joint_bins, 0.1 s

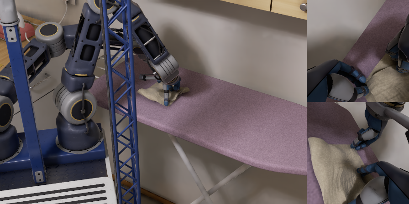R joints 70 14 -15 138 82 35 -130, 335 -477 891, 0 0 -100, 89 -45 0, 81, tips 13 -11 103, 20 88 105, 5 91 105, -8 34 55. L joints -31 74 84 81 -104 72 66, 456 -468 893, -4 5 -100, -65 76 6, 5, tips 13 -31 104, 19 -49 105, 5 -48 105, -8 -34 54. Torso joints 462. Camera -1206 -165 1906, 82 -13 -55, -18 -98 -3

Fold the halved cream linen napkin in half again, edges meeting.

128 128 128 128 128 128 128 254 128 128 128 128 128 128 128 128 128 128 128 128 128 128 128 128 128 128 128 16 128 128 128 128 128 128 128 128 128 128 128 128 128
